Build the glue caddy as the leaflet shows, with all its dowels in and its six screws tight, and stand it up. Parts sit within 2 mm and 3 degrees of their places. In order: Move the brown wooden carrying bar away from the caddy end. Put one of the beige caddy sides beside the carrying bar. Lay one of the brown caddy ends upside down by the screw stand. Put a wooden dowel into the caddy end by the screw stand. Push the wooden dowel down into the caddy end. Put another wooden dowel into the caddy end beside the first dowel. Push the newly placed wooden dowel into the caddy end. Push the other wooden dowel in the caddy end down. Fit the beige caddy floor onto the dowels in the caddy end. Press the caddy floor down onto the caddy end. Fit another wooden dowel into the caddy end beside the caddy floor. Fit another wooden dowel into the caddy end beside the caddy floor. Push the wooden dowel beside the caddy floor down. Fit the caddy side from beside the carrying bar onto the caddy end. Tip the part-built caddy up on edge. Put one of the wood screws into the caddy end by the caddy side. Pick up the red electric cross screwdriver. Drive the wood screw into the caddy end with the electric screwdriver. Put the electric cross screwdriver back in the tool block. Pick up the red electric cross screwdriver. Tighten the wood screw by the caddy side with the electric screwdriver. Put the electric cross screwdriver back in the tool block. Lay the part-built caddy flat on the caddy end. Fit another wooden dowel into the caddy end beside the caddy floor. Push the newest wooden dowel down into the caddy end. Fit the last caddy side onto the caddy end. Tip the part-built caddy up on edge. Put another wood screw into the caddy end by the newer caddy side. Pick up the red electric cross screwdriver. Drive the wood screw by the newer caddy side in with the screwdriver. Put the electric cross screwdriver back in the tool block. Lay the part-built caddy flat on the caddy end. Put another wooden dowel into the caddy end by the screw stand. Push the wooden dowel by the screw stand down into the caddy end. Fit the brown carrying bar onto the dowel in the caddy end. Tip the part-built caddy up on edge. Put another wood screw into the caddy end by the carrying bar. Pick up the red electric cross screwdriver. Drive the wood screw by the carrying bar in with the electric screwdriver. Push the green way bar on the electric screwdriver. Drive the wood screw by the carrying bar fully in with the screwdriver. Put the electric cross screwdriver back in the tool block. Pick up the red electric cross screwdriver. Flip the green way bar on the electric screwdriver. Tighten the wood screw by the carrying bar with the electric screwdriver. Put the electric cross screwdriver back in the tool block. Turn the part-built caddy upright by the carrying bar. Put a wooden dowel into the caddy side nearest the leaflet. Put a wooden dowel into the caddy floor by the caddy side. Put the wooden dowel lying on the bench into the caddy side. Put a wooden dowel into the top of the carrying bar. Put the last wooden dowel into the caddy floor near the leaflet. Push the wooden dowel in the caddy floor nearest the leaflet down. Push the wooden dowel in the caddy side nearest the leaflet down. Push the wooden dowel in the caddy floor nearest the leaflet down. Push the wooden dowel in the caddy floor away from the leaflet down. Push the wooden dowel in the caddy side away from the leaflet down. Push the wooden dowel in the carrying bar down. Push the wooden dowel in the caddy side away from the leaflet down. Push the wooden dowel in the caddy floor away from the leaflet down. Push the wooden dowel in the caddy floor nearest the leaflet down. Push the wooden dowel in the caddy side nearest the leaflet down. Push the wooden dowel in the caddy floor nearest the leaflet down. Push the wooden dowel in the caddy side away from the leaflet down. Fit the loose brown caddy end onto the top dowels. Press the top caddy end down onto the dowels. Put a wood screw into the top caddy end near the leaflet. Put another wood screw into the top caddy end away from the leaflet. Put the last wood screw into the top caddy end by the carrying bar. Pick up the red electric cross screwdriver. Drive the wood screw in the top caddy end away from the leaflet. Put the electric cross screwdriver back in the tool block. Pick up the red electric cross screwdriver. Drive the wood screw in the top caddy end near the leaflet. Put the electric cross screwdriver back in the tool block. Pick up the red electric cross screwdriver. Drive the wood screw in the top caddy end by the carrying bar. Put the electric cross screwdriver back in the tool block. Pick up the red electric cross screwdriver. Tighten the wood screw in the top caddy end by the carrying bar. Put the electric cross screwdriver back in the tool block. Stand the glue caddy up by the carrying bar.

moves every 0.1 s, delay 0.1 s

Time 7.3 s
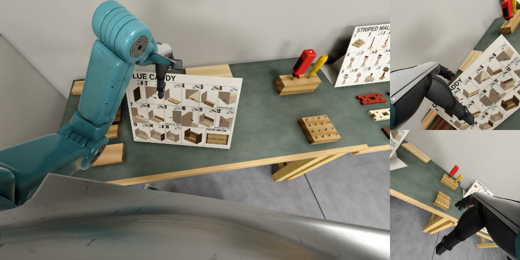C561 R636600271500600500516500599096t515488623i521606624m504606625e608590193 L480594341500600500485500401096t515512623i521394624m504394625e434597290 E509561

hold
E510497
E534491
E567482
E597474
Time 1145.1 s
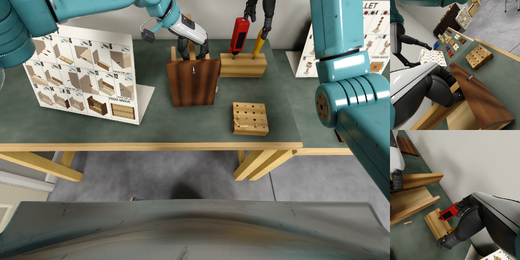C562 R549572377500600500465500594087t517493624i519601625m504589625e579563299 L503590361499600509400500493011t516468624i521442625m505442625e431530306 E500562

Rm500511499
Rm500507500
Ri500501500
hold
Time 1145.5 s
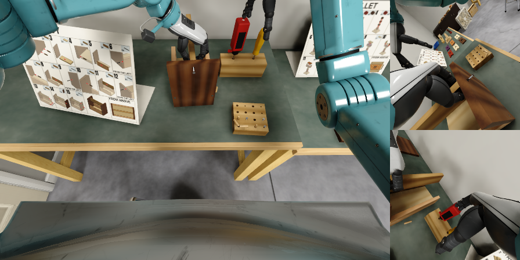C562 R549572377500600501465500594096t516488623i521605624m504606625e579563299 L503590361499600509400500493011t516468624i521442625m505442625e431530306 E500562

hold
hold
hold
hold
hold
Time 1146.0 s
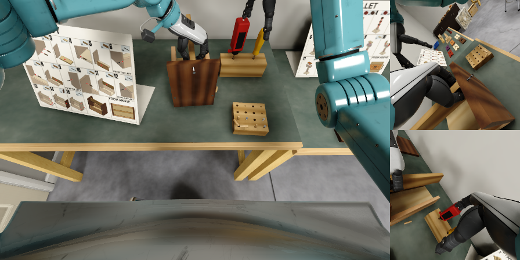C562 R549572377500600501465500594096t516488623i521604625m504606625e579563299 L502590361499600509400500493011t516469624i520442625m505442624e431530306 E500562

hold
hold
hold
hold
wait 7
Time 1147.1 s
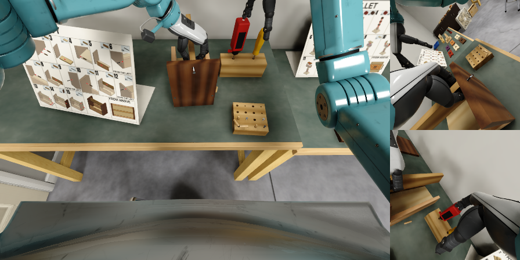C562 R549572377500600501465500594096t516488623i521604625m504606625e579563299 L502590361499600509400500493011t516469624i520442625m505442624e431530306 E500562

hold
hold
hold
Lt505455474i499526486
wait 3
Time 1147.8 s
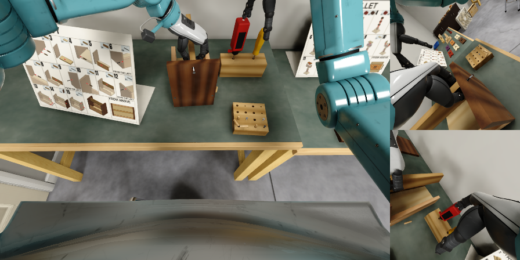C562 R549572377500600500465500594096t516488623i521604625m504606625e579563299 L503590361499600509400500493011t516468624i521442625m505442624e431530306 E500562

hold
hold
hold
hold
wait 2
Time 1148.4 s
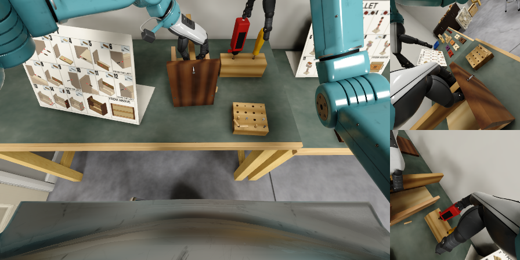C562 R549572377500600500465500594096t516488623i521604625m504606625e579563299 L503590361499600509400500493011t516468624i521442625m505442625e431530306 E500562

hold
hold
hold
hold
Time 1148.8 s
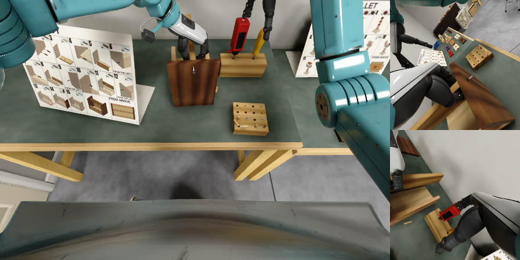C562 R549572377500600500465500594096t516488623i521604625m504606625e579563299 L503590361499600509400500493011t516468624i521442625m505442624e431530306 E500562

hold
L500500500
Li498525487
hold
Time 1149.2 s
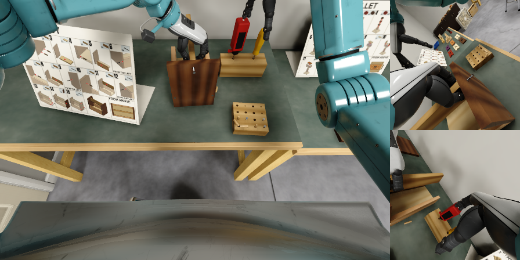C562 R549572377500600500465500594096t516488623i521604625m504606625e579563299 L502590361499600509400500492011t516469624i521443625m505442624e431530306 E500562

hold
hold
hold
hold
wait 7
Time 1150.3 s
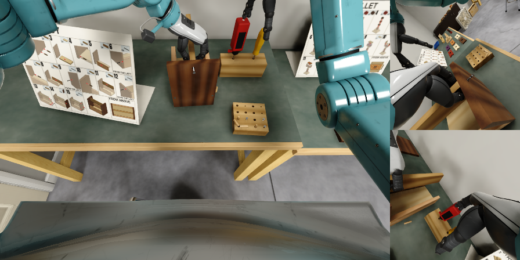C562 R549572377500600500465500594096t516488623i521604625m504606625e579563299 L503590361499600509400500492011t516469624i522443625m505442624e431530306 E500562

hold
hold
hold
hold
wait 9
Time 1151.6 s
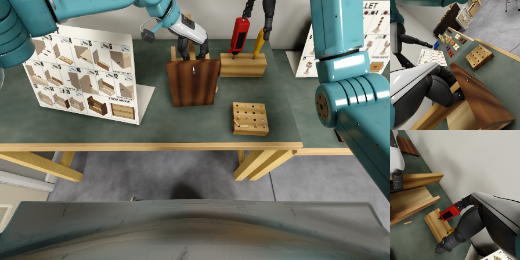C562 R549572377500600500465500594096t516488623i521604625m504606625e579563299 L503590361499600509400500492011t516469624i522443625m505442624e431530306 E500562

hold
hold
hold
hold
hold
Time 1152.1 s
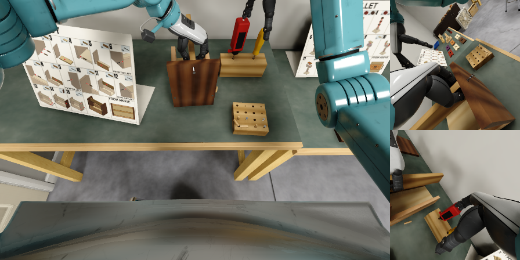C562 R549572377500600500465500594096t516488623i521604625m504606625e579563299 L503590361499600509400500492011t516469624i522443625m505442624e431530306 E500562

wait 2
R498501505500501500500t499502501i500499500m500498500
R497501511500503500500t499506502i500497501m500497500
R496503517500506500500i500496500m500495500e495488506
R496506522500507500500t500507501m500495500e496484508
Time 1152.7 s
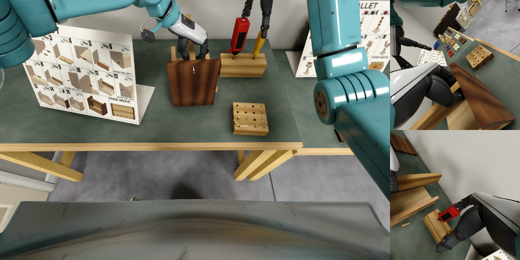C562 R548572381500600500469500595094t515492624i521600626m504603625e577561301 L502590361499600509400500492011t516469624i522443625m505442624e431530306 E500562

R496506526500508500500t500504500m500495500e491481509
R495505528500508500500t500505499i500499498m500493500
R495504527501508500500i500496498m500495500
R495504524501508500500t500505500i500506498m500493500
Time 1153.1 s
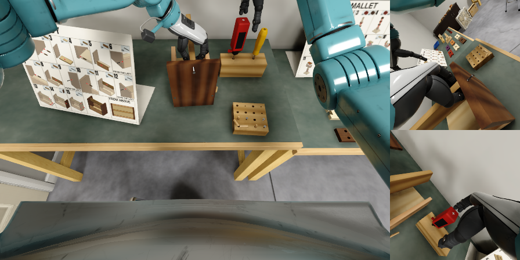C562 R546575392500600499480501598081t515499624i521594626m504596625e571551305 L502590361499600509400500492011t516469624i522443625m505442624e431530306 E500562

R496507520501507500500t500506500i500510499m500495500
R497510516501505500500t500506500m500495500
R498516510501503500500t500505500m500495500
R499520504t500505500m500495500
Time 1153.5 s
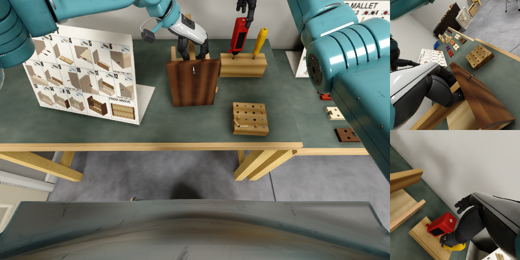C562 R545579399500600500488500599076t515505624i521604625m504589625e564544307 L503590361499600509400500492011t516469624i522443625m505442624e431530306 E500562

R500524501t500502500i500498500m499500500
R500524500t500506500i500495501m500499500
R499521500t500501500i500496500m500498500
R500517500i500493500m500497500
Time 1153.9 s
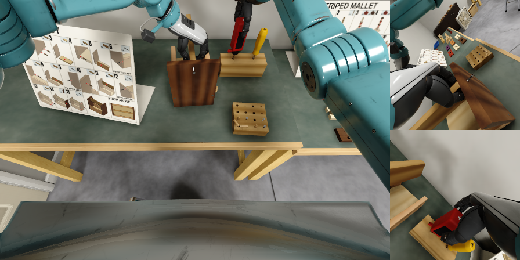C562 R545589399500600500488500599068t515510624i521599626m504587625e564549306 L502590361499600509400500492011t516469624i522443625m505442624e431530306 E500562

R500512500t500499500i500489500
R500509500i500488500
Rt500502500i500501500m500499500
Rt500507500i500501500m500497500
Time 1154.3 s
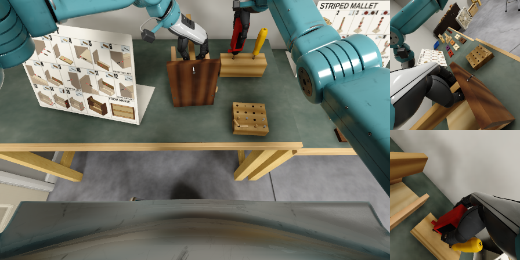C562 R545593399500600500488500599062t515509624i521588626m504585625e564550305 L502590361499600509400500492011t516469624i522443625m505442624e431530306 E500562

Rt500499500i500496500m501500500
Rt500502500i500496500m500499500
Rt500496500i500495500m500501500
Rt500499500i500499500
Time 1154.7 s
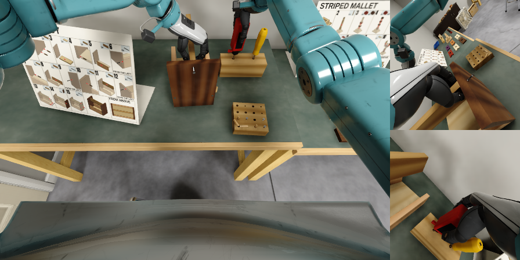C562 R545593399500600500488500599059t515511624i521586626m504584625e564550305 L502590361499600509400500492011t516469624i522443625m505442624e431530306 E500562

R499502500i500497500
R499504500t500501500m500498500
R500506500t500502500i500499500m500499500 Lt506455474i497524488m500519489
R501507500t500507500i500498500m500498500
R500508500t500502500i500497500m500498500
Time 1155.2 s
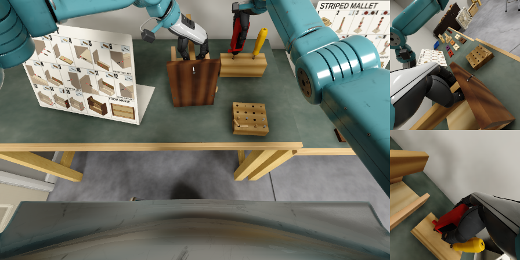C562 R545595399500600500488500599057t515512624i521584626m504583625e564551305 L503590360499600509400500492011t516469624i522443625m504442624e431530306 E500562

R500508500t500503500i500498500 Lm502518490
R500507500t500499500i500499500m500498500
R500505500t500502500i500499500m500499500
R500503500t500506500i500496500m500498500
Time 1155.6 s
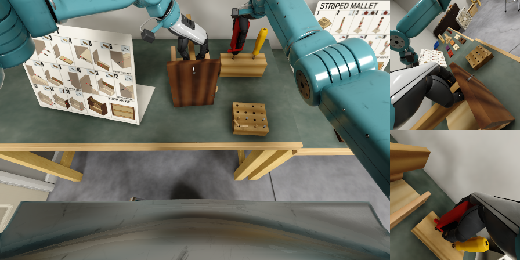C562 R545598399500600500488500599052t515514624i521582626m504581625e563552305 L503590360499600509400500493011t516469624i522443625m502442624e431530306 E500562

R499502500t500501500i500499500m500499500
Rt500498500i500499500m500499500
R500501500
hold
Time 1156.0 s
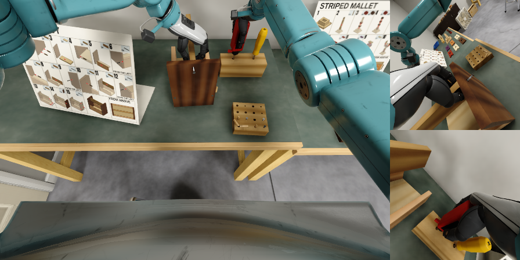C562 R544598399500600500488500599049t515516624i521580626m504580625e563552305 L503590360499600509400500493011t516469624i522443625m502442624e431530306 E500562

hold
Rt500503500i500497500m500497500
Rt500505500i500495500m500495500
Ri500495500m500495500
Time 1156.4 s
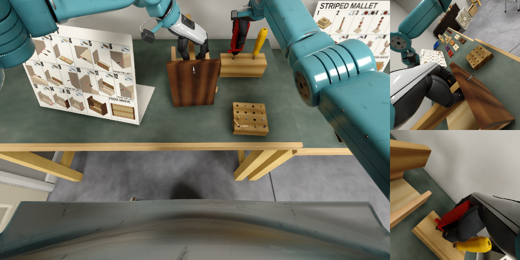C562 R544598399500600500488500599048t515515624i521579626m504579625e563552305 L503590360499600509400500493011t516469624i522443625m502442624e431530306 E500562

Rt500504500i500494500m500495500
Rt500504500i500494500m500498500
Rt500501500i500498500
Rt500505499i500496499m500498499
R500500500t501509498i500494498m500497499
Rt501510498i500493498
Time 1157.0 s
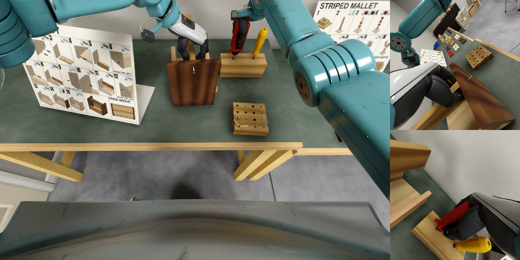C562 R544598399500600501488499599039t515520624i521574626m504574626e563552305 L503590360499600509400500493011t516469624i522443625m502442624e431530306 E500562

Rt500510498i500492498m500495499
Ri500492499
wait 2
R500501500
R500502500
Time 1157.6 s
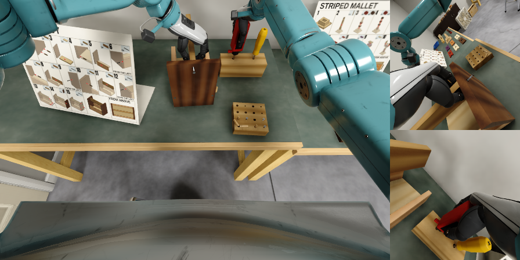C562 R544598399500600500488500599037t515521624i521573626m504574625e563552305 L503590360499600509400500493011t516469624i522443625m502442624e431530306 E500562

R500503499
R500504500
R501505500
R500506500
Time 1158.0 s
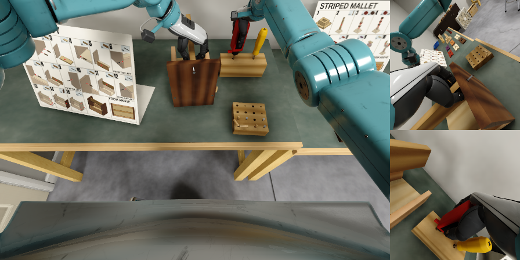C562 R544599399500600501488499599037t515520624i521573626m504574625e563552305 L502590361499600509400500493011t516469624i522442625m502442624e431531306 E500562

hold
R501506499
hold
hold
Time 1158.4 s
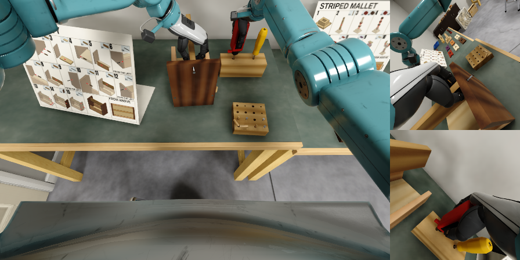C562 R544599400500600501488499599037t515520624i521572625m504573625e563552305 L503590361499600509400500493011t515469624i522442625m502442624e431531306 E500562

hold
hold
hold
Rt502510499m500496499
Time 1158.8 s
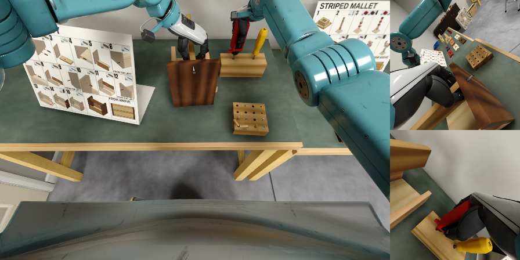C562 R544599400500600501488499599037t515520624i521573625m504573625e563552305 L503590361499600509400500493011t515469624i522442625m502442624e431531306 E500562

Lt505455474i498525487
hold
hold
hold
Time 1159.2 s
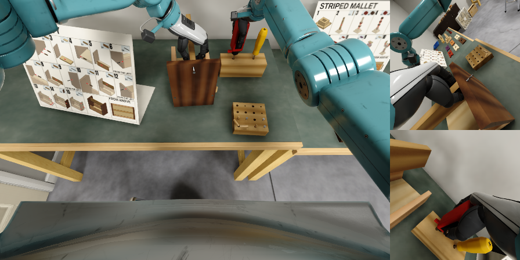C562 R544599400500600501488499599037t515520624i521573625m504573625e563552305 L503590360499600509400500493011t515468624i520442625m502442624e431531306 E500562

hold
hold
hold
hold
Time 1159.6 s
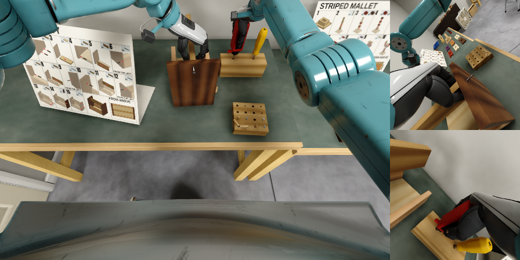C562 R544599400500600501488499599037t516520624i521573625m504573625e563552305 L503590360499600509400500493011t515468624i520442625m502442624e431531306 E500562

hold
hold
hold
hold
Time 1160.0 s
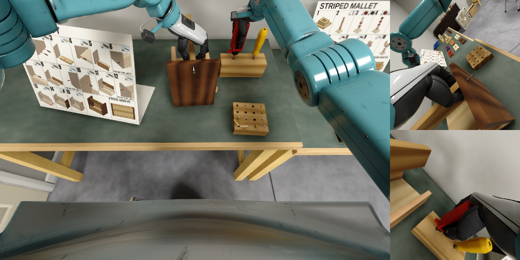C562 R544599400500600501488499599037t516520624i521573625m504573625e563552305 L503590360499600509400500493011t515468624i520442625m502442624e431531306 E500562

hold
hold
hold
hold
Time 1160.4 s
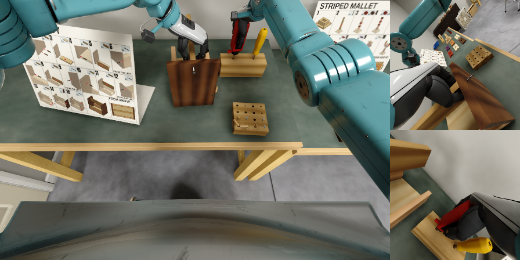C562 R544599400500600501488499599037t516520624i521573625m504573625e563552305 L503590361499600509400500493011t515468624i520442625m502442624e431531306 E500562

hold
hold
hold
hold
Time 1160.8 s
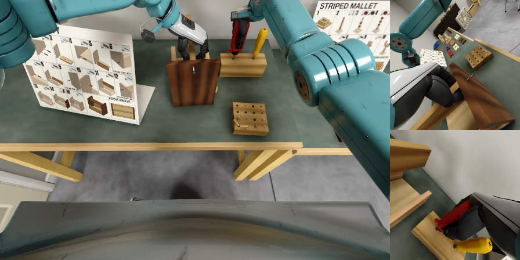C562 R544599400500600501488499599037t516520624i521573625m504573625e563552305 L503590361499600509400500493011t515468624i520442625m502442624e431531306 E500562

hold
hold
hold
hold
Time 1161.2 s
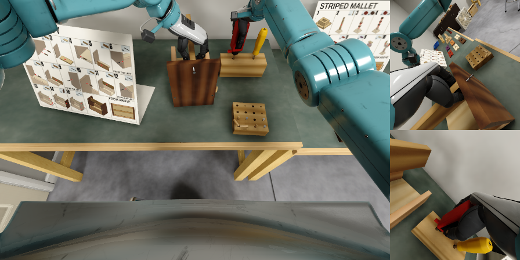C562 R544599400500600501488499599037t516520624i521573625m504573625e563552305 L503590361499600509400500493011t515468624i520442625m502442624e431531306 E500562

hold
hold
hold
hold
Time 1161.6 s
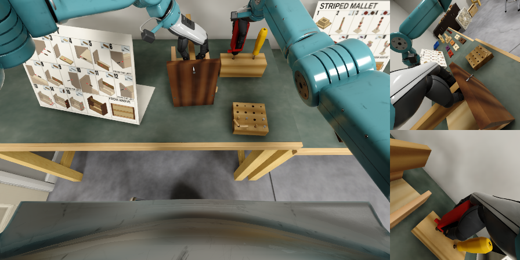C562 R544599400500600501488499599037t516520624i521573625m504573625e563552305 L503590361499600509400500493011t515468624i520442625m502442624e431531306 E500562

hold
hold
hold
Rt500510498
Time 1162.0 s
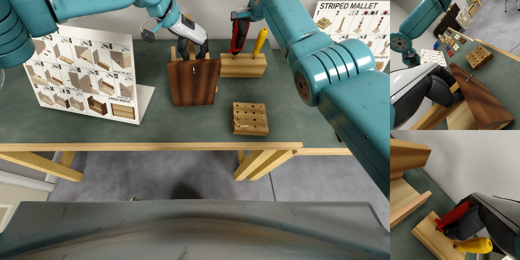C562 R544599400500600501488499599037t516520624i521573625m504573625e563552305 L503590361499600509400500493011t515468624i520442625m502442624e431531306 E500562

hold
hold
R501505499
R501504499t501519496i499487497m500494499
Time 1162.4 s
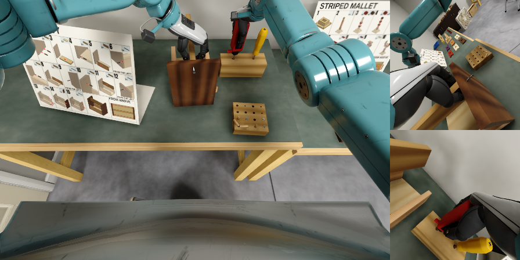C562 R544599400500600501488499599037t515520624i521573625m504573625e563552305 L503590361499600509400500493011t515468624i520442625m502442624e431531306 E500562

Rt502531491i499479494m500489497 Lt505455474i499526487m503519489
Rt503535488i499476492m501488496
Rt503535487i500475492m501487496
hold
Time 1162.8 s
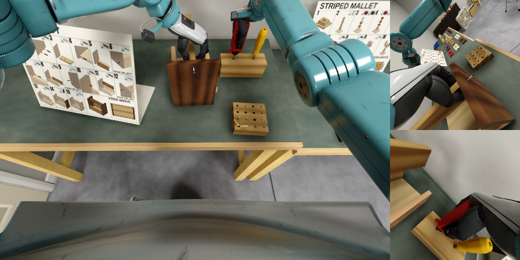C562 R544599399500600501488499599035t515522624i520572625m504573625e563552305 L503590361499600509400500492011t515468624i521442625m504442625e431530306 E500562

hold
hold
hold
R501499499
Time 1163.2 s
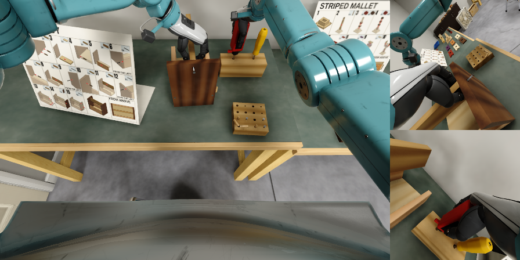C562 R544599399500600501488499599035t515522624i522572625m505573625e563552305 L503590361499600509400500492011t515468624i522442625m504442625e431530306 E500562

R501494500
R500487500
R499480500
R500479500
